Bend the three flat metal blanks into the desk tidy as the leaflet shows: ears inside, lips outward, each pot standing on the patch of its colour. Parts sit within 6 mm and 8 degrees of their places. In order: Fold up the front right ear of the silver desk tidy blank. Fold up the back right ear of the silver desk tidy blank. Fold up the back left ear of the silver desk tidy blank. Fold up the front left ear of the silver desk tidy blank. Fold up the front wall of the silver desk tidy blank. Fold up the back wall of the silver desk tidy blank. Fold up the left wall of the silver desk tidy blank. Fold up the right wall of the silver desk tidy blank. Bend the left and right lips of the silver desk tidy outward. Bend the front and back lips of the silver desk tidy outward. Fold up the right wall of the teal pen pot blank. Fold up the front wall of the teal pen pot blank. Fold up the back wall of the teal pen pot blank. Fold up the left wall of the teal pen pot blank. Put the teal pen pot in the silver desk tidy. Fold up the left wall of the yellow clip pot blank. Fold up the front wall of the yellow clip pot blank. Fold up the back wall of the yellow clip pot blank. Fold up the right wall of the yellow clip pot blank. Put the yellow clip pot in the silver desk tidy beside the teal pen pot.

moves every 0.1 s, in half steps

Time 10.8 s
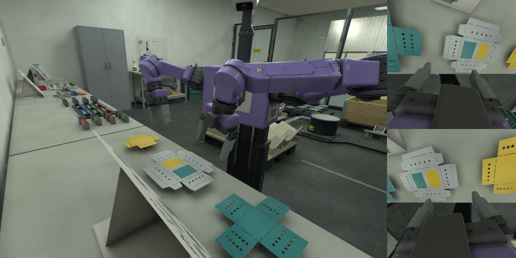C520 R470566442517597480437526573094e441509534 L519566385483597519437474573094e612509368

R510518502493500495500 L478518518502500500500
R519536508486500489500 L457534540504500503500
R528554512481500482500 L435552562504500503500
R530560514478500479460 L423558570503500505460e420514494
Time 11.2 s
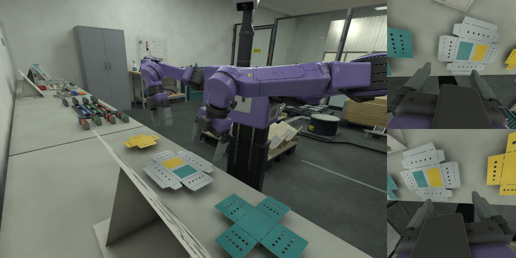C520 R472570442521595476438532572094e441514538 L515570389482596521437473573094e606509367

R532562513476500479460 L420564572505500505460e413520497
R535564511476500479460 L420564572505500505460e410526501
R535562511476500479460 L422564572505500505460e405528508
R534562513475500481460 L422562574505500505460
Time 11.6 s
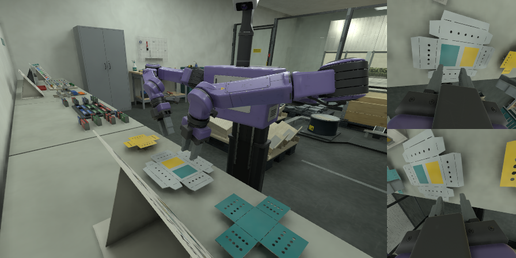C520 R479582444534586462444551565024e443523547 L500582402481595523438470572024e589513367

R528556512477500481476 L428558567505498505476
R524548511481500484500 L438548557505498505500
R515530505 L460530535
L482514517501500504500
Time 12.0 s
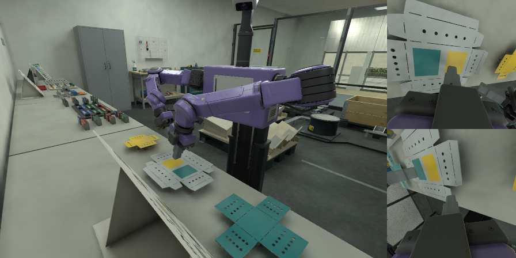C520 R483591446542577452450564558000e446529553 L488591413479594526438466571000e576517370

hold
hold
hold
R502528500 L493520507502500502500e494520499
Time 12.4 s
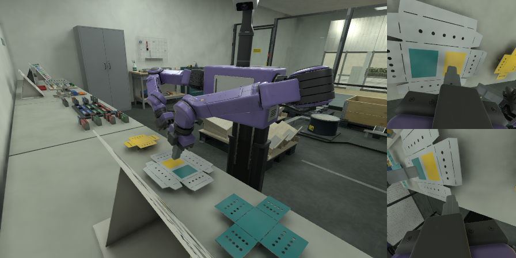C520 R483592446542577452450564558000e446529553 L488592413478594526439466571000e576517370

R509554498 L489538514505500505500e495532497
R519570487 L491546515e488534500
R525560474498500500500 L495536507e492522500
R526536473 L500530502e494516501
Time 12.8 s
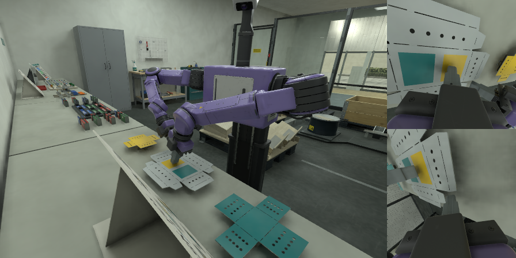C520 R486601444542577452450564558000e442529547 L486598415476593528439463570000e574522370

R521514478 L500528500e498514500
R513492486 L502526500e498514500
R506478489
R507468485
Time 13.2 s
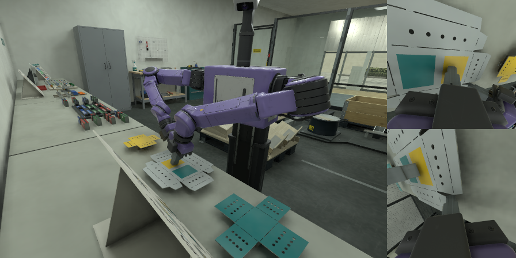C520 R489602442542577452450564558000e441528541 L486599415474592528440462570000e574523370

R513462478
R515466474
R515476474
R513486478
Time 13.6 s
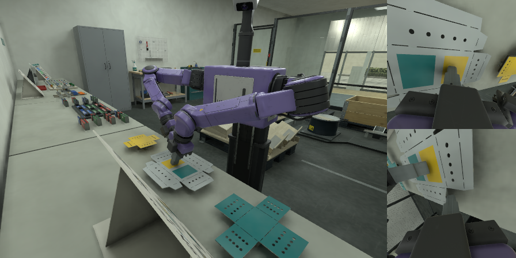C520 R491597440542577452449564558000e440526539 L486599415475593528440462570000e574523370

hold
R505494487
hold
R502496490
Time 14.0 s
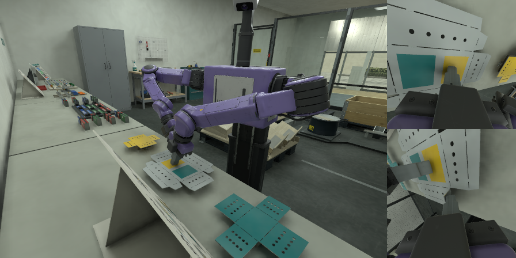C520 R492597438542577452449564558000e439525537 L486599415475593528440462570000e575523370

hold
hold
hold
R491492504
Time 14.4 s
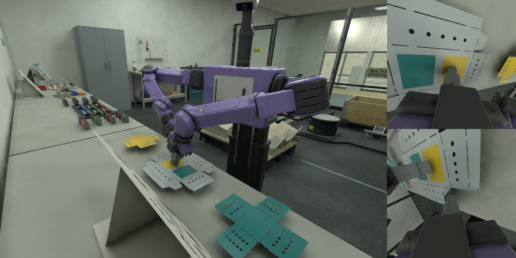C520 R492597438542577452449564558000e439525537 L486599415475593528440462570000e575523370

R475488511
R447488498498502498500
R419494476
R396496451e493500476
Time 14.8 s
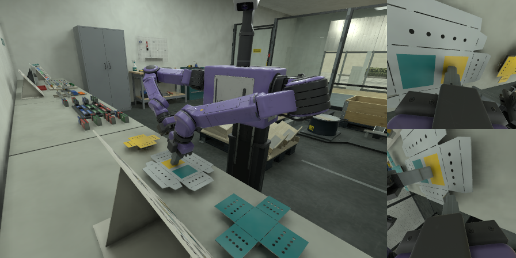C520 R485595438542576451450565558000e441526541 L486599415474592528440462570000e575523370

R382494438e489500463
R378494435e487500453
R380498435e487502444
R407518447
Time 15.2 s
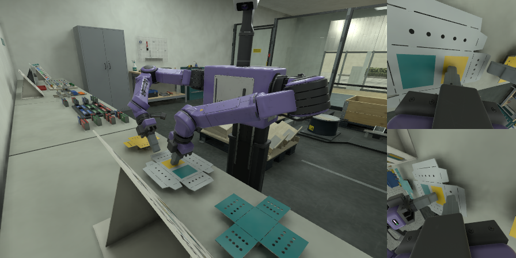C520 R465594428543576451450565558000e439526534 L486599415474592528440462570000e575523370

R441542458
R483556464
R509554463
R521538467
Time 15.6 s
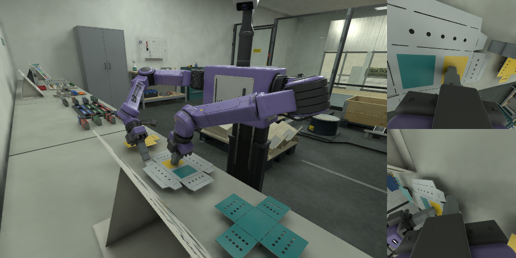C520 R458601421543576451450565558000e437528525 L486599415474592528440462570000e575523370

R519520475
R511496484
R506480489
R509468485
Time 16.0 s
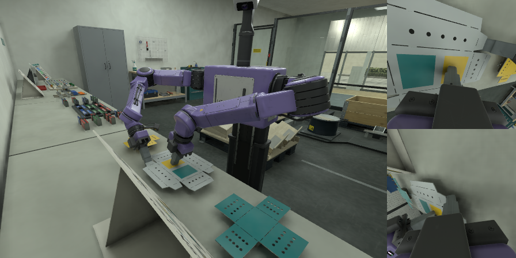C520 R461603418542577451450564558000e437528521 L486599415475592528440462570000e575523370

R514460478
R520464473
R520476473
R514488478
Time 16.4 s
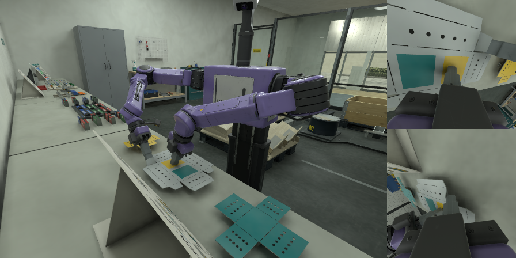C520 R463597415542577452450564558000e437525520 L486599415475593528439462570000e574522370

R511492484
R509496487
hold
hold
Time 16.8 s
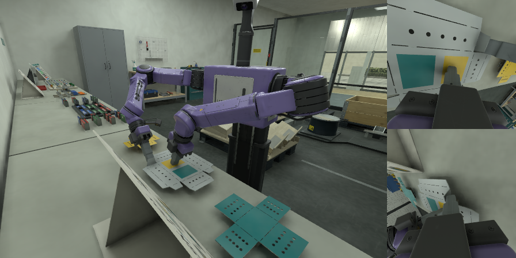C520 R464597414542577452450564559000e437524519 L486599415475593528439462570000e574522370

hold
R493494505
R488486518500500500500e501504527 L500520500
R515464525511498508500 L502504500
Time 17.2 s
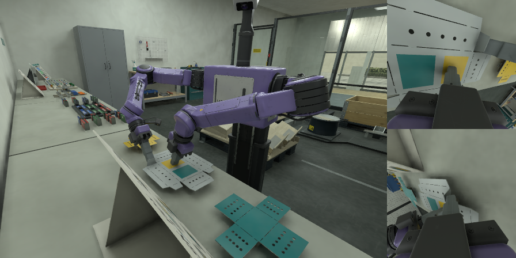C520 R463596415542577451450564558000e437524520 L486599415475592528439462570000e574523370

R555452523523498519500 L503486495
R599462493529498526500 L512470470505500503500
R628490462531500527500e528414369 L522458439512500511500e566508476
R645518437529500526500e547426324 L533466407517498516500e595528472
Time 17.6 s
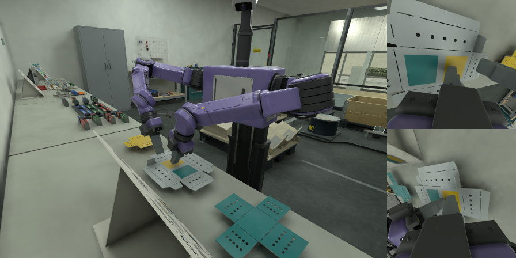C520 R476590416532587464442548566000e439512511 L487595411473591530440459569000e579522368

R641532428528500524500e567444318 L537484387517500516500e597542472
R610538438521500518500 L537498377517500516500
R571536453514500513500 L535502376517500516500
R536530474 L534500378519500516500
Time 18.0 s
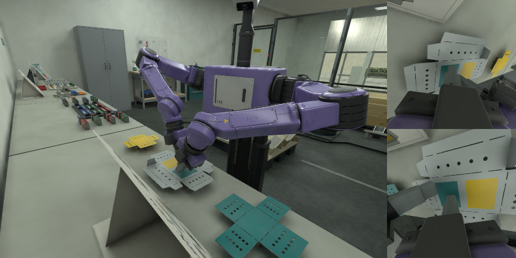C520 R497596404520595477438531572000e450505484 L494593391464584540444446563000e595529365

R513526488502500502500 L533504384517500516500
R502532498 L526524411514500511500e533538500
R498536500 L513548445509500508500e512540502
R498532502 L494560489e489540504
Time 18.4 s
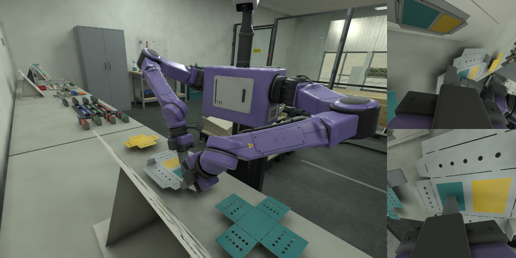C520 R499599403519595477437530572000e452507480 L499596375458577548449437558000e602535364

L477556514
L473540523
L476520520
L484496511
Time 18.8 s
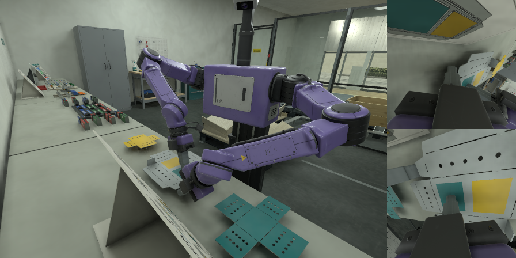C520 R499599403520595477437531572000e452506480 L496603378458577548449436558000e598539365

L488480508
L486468509502500500500
L480460517
L475464522
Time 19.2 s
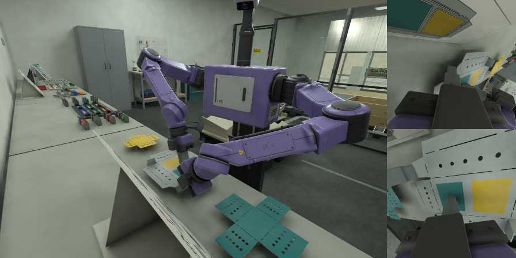C520 R499599403519595477437530572000e452506480 L495600379458577548449436558000e598537365

L475476524
L480488518
L483494515
hold
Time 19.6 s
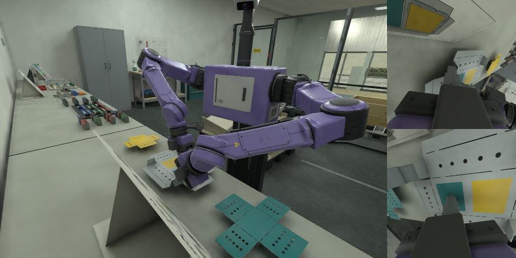C520 R499599403519595477437530572000e452506480 L493597381458577547449437558000e596535365

hold
hold
hold
hold
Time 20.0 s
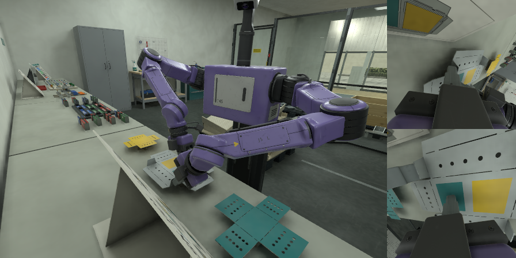C520 R499599403519595477437530572000e452506480 L492596382458577548449436558000e596535365

L504494491
L518492483
L547490497e556496497
L576494519e580498499
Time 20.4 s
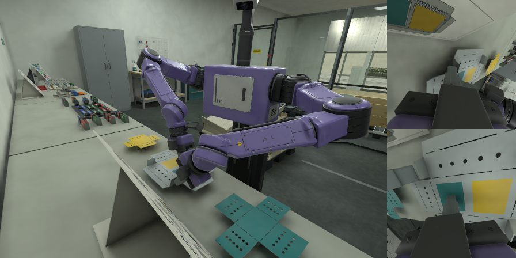C520 R499599403520595477438531572000e452506480 L494595381458577548450436558000e599534364

L599496544
L611494557
L618496562
L616500562
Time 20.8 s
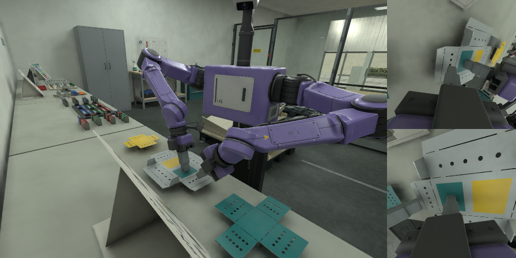C520 R499599403520595477438531572000e452506480 L514594390457577548450436558000e619533366

L590518550e590504528
L555542540e549514518
L514558533e505524503
L486556532500500498500e477516491
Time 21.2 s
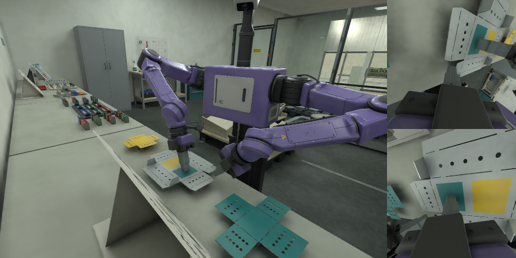C520 R499599403520595477437530572000e452506480 L526599398457576548450436558000e630534370

L476540528e469514490
L478518520
L486494511
L489480506
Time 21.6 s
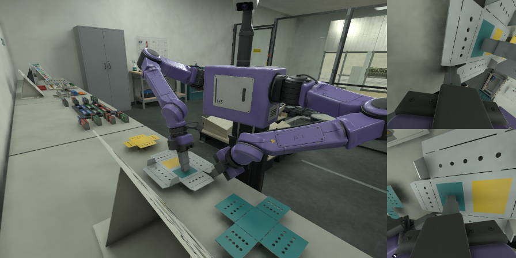C520 R499599403520595477438531572000e452506480 L523603403457577548449436558000e625536368

L486468509
L480462517
L476466520
L476478520
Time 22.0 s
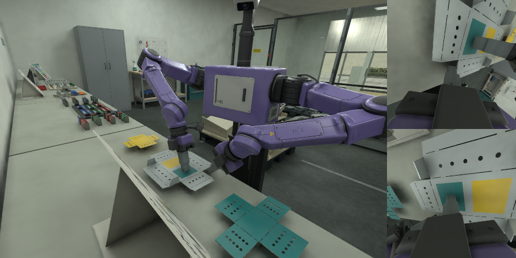C520 R499599403519595477437530572000e452506480 L522599404457577547449437558000e624533368

L480488517
L483492513
hold
hold
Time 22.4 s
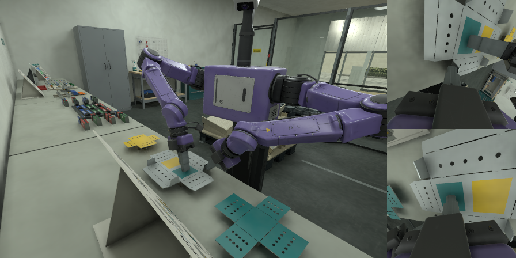C520 R499599403519595477437530572000e452506480 L520597406458578547449437558000e623533367

hold
hold
L502492490
L514492482
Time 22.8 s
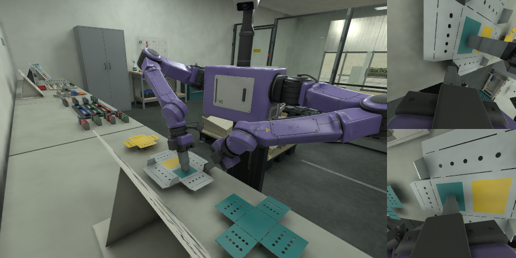C520 R499599403519595477437530572000e452506480 L520597406458578547449437558000e623533367

L534504492505502503500
L546530513507502505500
L528550532
L495554538
